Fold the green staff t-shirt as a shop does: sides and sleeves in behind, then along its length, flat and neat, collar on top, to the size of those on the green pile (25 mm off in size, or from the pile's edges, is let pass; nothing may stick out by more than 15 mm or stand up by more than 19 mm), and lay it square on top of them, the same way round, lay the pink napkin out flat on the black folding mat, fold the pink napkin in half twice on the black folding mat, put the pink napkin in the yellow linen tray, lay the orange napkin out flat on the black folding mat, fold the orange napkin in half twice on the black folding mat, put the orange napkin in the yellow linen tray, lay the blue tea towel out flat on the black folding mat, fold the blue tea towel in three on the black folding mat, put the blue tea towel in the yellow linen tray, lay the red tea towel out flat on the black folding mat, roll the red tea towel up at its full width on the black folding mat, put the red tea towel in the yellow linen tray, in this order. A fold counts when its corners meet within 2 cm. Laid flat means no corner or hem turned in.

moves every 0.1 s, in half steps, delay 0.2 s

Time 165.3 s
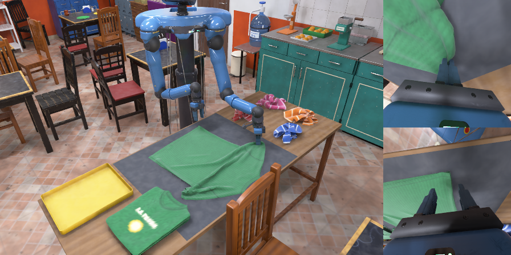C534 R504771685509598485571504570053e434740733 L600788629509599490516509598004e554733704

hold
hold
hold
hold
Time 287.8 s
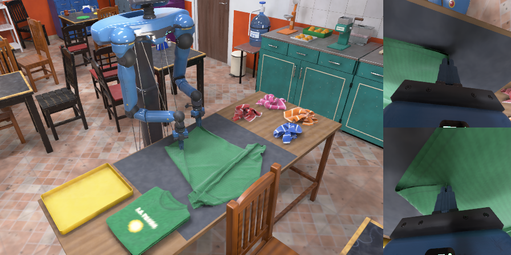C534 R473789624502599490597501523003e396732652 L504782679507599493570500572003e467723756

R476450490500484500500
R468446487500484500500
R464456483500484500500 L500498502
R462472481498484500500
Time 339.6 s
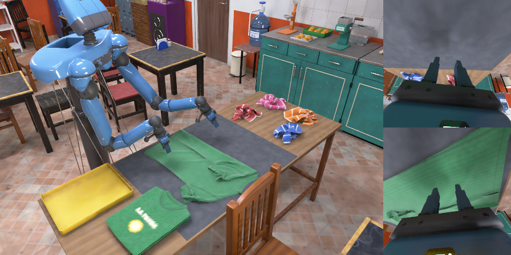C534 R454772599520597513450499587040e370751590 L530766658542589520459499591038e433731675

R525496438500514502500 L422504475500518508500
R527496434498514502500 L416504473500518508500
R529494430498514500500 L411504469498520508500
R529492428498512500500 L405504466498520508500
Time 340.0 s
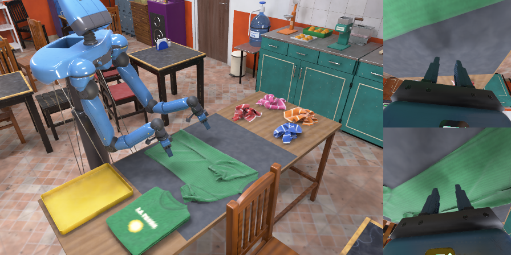C534 R458771587520597510459499591040e375750589 L515767653540591513473498596038e422739677

R531494426498512502500 L401504466498518508500
R531498426498514502500 L401506466498518508500
R531498428500514500500 L405508468500520508500
R531496430500514500503 L408508471500520508506
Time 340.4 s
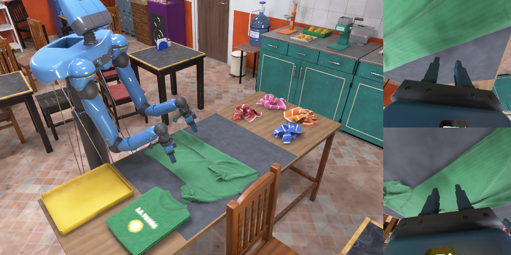C534 R465770571520598507469499595040e383748584 L495768646537593506488499599038e409745679

R529496434498514500500 L412508471498520508500
R527498438498514500500 L416508471498520506500
R525500440498510502500 L418508471500522504500
R525500440500508502503 L419508469502524504497
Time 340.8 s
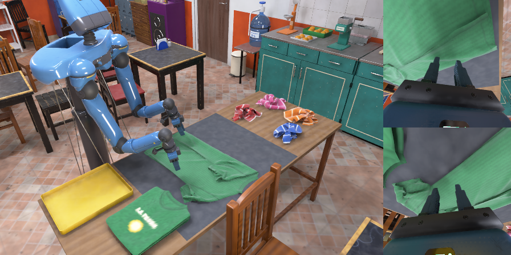C534 R471770556520598505479499598040e391745578 L474770640532595499504499600040e397749683

R527504438502508502495 L419510467502526504500
R529506434502508502500 L417510465502526504500
R533508433500506502500 L413512465502526502507
R533508433500506502500 L409514463502526502500
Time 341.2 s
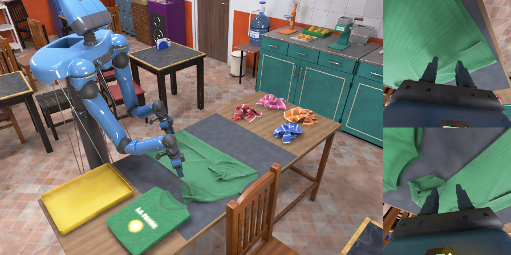C534 R477770542519598504486498599043e398740571 L456771633530595495522499598044e388751687

R533508435500508502500 L411516465502526502500
R531508436500508502500 L417516465502526502500
R529508440502506502500 L423514467502528504500
R527506444502506502500 L428514469502528504500
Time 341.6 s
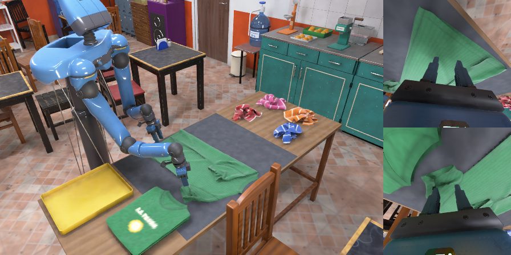C534 R484772527517598504491497600038e406733563 L436774625527596491541497591041e382752692

R523506454500508502500 L440514473502526502500
R519506464500508502500 L450512479502526502500
R512502474500508502500 L464508485502526504500
R508500484500506502500 L476506492502524504500
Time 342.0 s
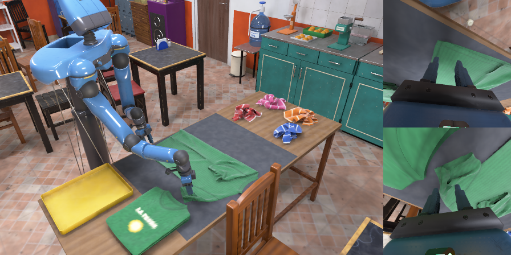C534 R490774515515599505497495600038e414723555 L421777619524596488559496581041e380752695

R504500494 L488502496502516502500
R502498498500502500500
hold
hold
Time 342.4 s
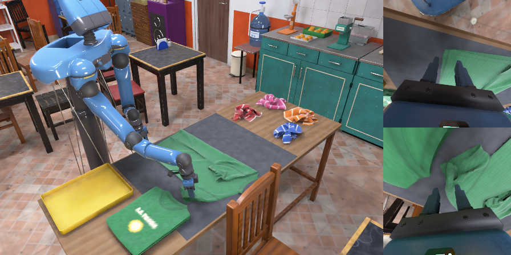C534 R492775511514599505501495600038e417718552 L415779617520597486571496570041e379752695

R490514502500496500496 L502506500502498502500
R480528504500494500492 L504512500504498504500
R476538504500494500500 L506516498506500506500
R478542502500494500500 L506518498506500506500
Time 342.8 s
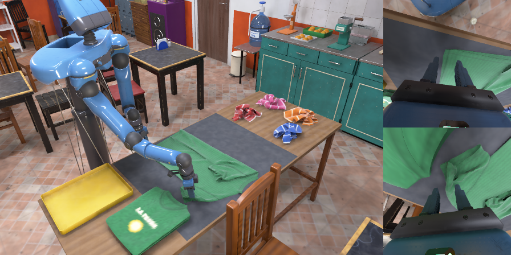C534 R491776511514599505500495600038e416719552 L415779617519597486571496570041e380752695

R486540502 L502524498504500504500
R496534502500498500500 L500528500
R500530500 L500528502
R500526500 L500528502
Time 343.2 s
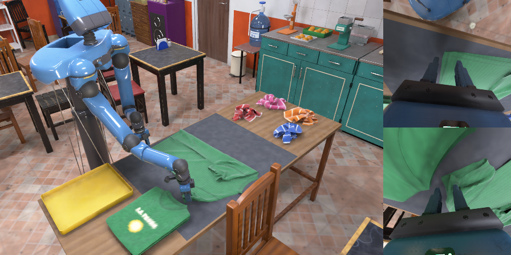C534 R487785511513599506497495600030e413723553 L416784616515598490572496570041e380752693

R498522500 L500522500
R498522500 L500516500
L502508498
R496522500
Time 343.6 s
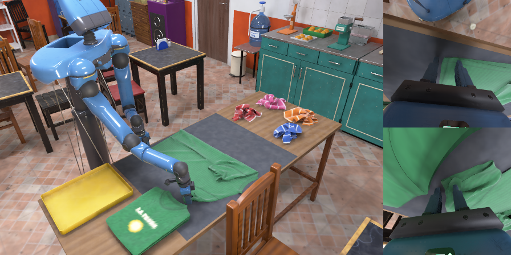C534 R487789512514599505496496600030e413722553 L416790617515598490572496570041e380752694

R496520500504500500496 L502506498500500500494
hold
hold
R496518500504502502506 L502506498502500502504
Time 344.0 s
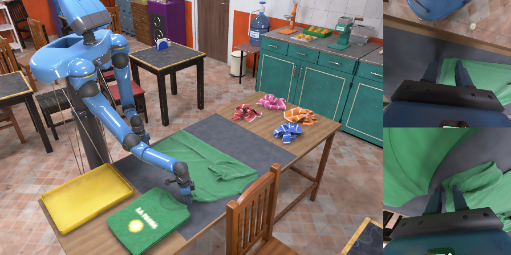C534 R487789511514599504496496600029e413723553 L416790617516598490572495570041e380752695

hold
R498516500504500500500
R498516500504500500496 L502506498498500500504
hold
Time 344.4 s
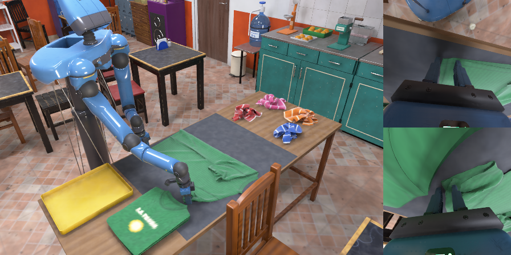C534 R487789511514599504496496600025e414722553 L416790617515598491572495570035e380752694

hold
R498514502502500500507 L500506496
hold
hold
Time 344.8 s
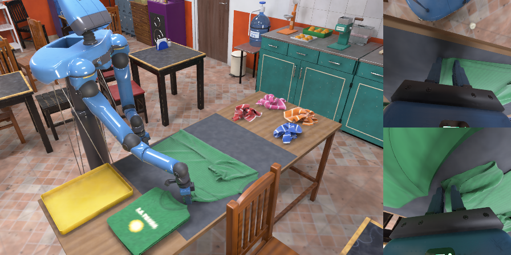C534 R487790511514599505496496600021e414722553 L416790617516598491572495570029e380752695

hold
hold
hold
hold
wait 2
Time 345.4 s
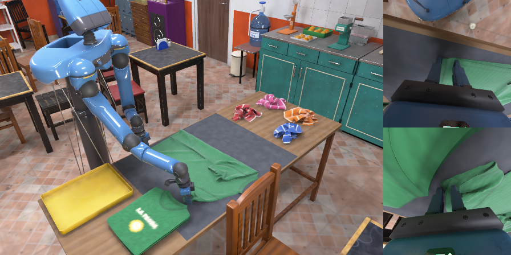C534 R487790511514599504496496600022e413723553 L416790617516598491572495570030e380752694

hold
hold
hold
hold
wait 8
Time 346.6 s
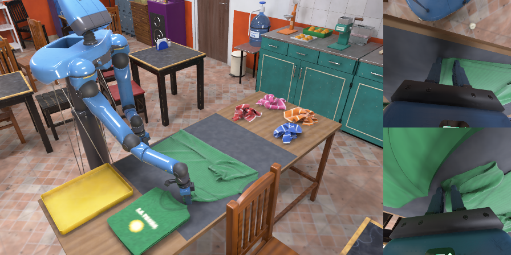C534 R487790511514599505496496600022e413723553 L416790617516598491572495570030e380752694

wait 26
R498510500502500500494 L500506498500500502490
hold
hold
hold
L500506498498500500503
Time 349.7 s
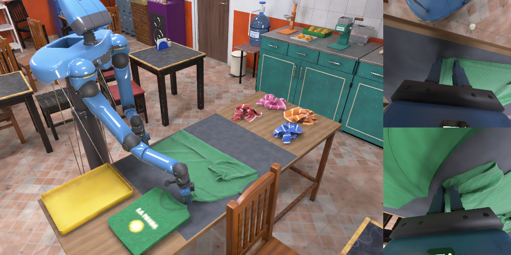C534 R487790511514599505496495600016e413723553 L416790617516598491571495570024e380752694

hold
R498510500500500502496 L500506498500500502496
L500506498500500502500
hold
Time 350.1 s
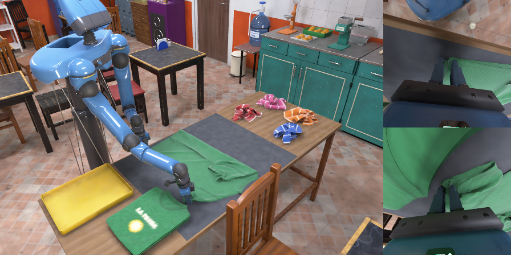C534 R487790511514599505496495600013e413723553 L416790617516598491571495570020e380752694

hold
R498510500500500500496 L500506498500500500494
hold
R500510498500500500497 L500506498500500502496
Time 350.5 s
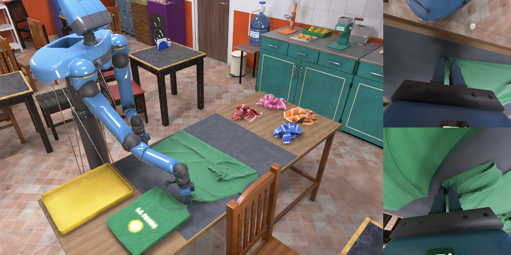C534 R487790512514599505496495600009e413722553 L416790617516598491571495570011e380752694

hold
hold
hold
hold
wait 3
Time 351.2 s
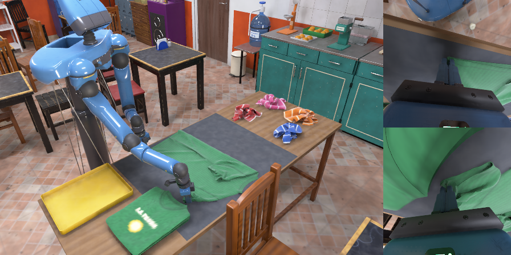C534 R487790511514599505496495600004e413722553 L416790617516598491571495570006e380752694

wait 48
R500502500498506500500 L502502500496500500500
R500494502496510500500 L504498502494500500500
R504478504496512500500 L506492504494500500500
R506464508494512500500 L506484508496500498495
R508456510494512500500 L508478510496500498500
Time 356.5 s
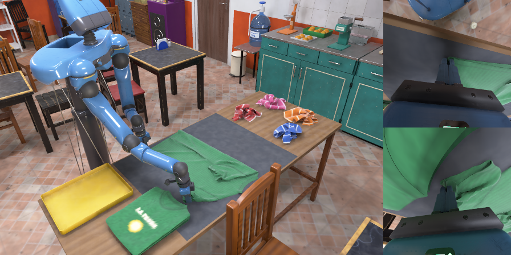C534 R487789512514599503501497600004e413724554 L417790617516598488571497570005e379752695

R508454512494512502500 L510476512494500500500
R510454512494512502500 L510478512494500500500
R512458512496512500500 L510482510496500498500
R514460514500514500500 L510484510
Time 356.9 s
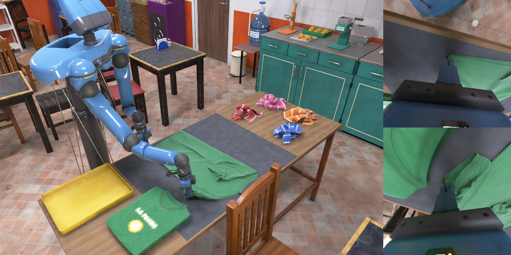C534 R489779514513599497510501599004e413725557 L419785619516597484571499570003e378752697

R514462516502518498500 L510486510500500500500
R516462520502522496500 L512488512
R520462524502522498500 L512488512
R524462524502522498500 L512486512
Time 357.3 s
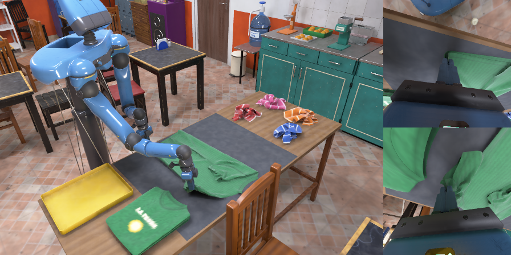C534 R492771517514599495522502597004e414725558 L421781621517597483572500570003e378752698

R526462524504522498500 L514488514
R528464526504520496500 L514490514502500502500
R526470528502520496500 L512492514
R526474530502522498500 L512494512
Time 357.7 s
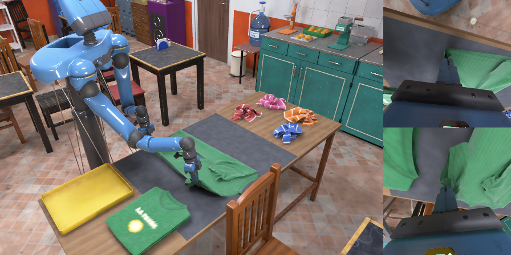C534 R497762523515599495539499592004e418722560 L424779624516597483572500570003e378752698

R526478528504522498500 L512496514
R528482530504522496500 L514498514
R528484530502522494500 L512500512502500502500
R528486528502522494500 L512502512
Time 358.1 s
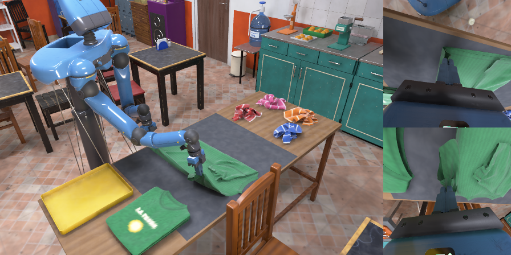C534 R503757529516599495553496585004e422719562 L427777627516597484572500570003e378752698

R530488528504522494500 L512502510502500502500
R532488529504522496500 L512504512502500502500
R532488531504522496500 L512504512502500502500
R530492530504524494500 L512504512502500502500
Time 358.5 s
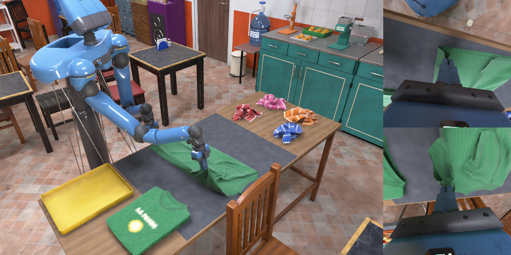C534 R510754535519598494567492574004e425717565 L430778630514598485572500570003e378752698

R529494532504524494500 L512504510502500502500
R527496532504522494500 L510504510
R526496530502522494500 L510506510502500502500
R527502532504524494500 L510506508504500502500
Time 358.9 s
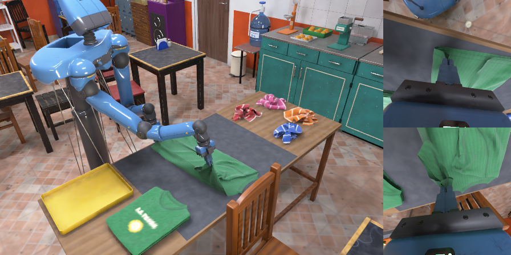C534 R517752542522597493579487560004e429713569 L432779632512598487572501570003e378752697

R531508535504524492500 L508506508
R533516535504524492500 L508506508502500502500
R533520535504524492500 L506506508502500502500
R528516528504524490500 L504506506502500502500
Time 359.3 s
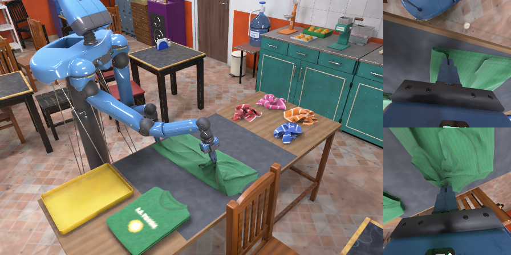C534 R523754550525596491588482545004e432711572 L434781634511599489572500570003e379752697

R518512516504522490500 L504504504502500502500
R508506508504514494500
hold
L498500500
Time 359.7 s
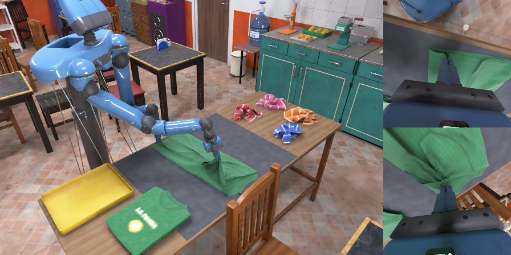C534 R529757555529595490592475529004e433709576 L436782635509599490572500570003e379752696

hold
hold
hold
hold
hold
